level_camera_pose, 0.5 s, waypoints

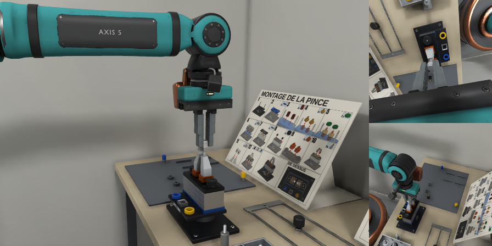R 44 169 646, 0 100 0, -93 0 -37, 13. Camera 364, 0 19 98, 100 1 0
R511542412500600500407500463013

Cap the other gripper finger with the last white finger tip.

R511543412500600500407500463000
